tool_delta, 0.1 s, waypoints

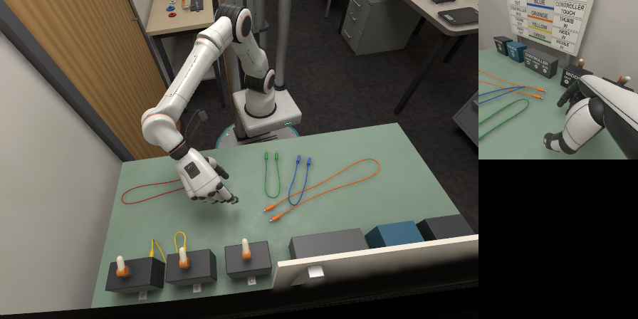R -95 669 349, 40 91 14, 37 -1 -93, 48, tips 22 19 177, 21 114 178, 9 61 105, -14 57 94, -30 55 85. Base. Camera 748, -8 82 56, 100 9 0

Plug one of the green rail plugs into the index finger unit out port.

R539474518520504461499t500500500i500500500m500500500r500500500l501500499 B500500500
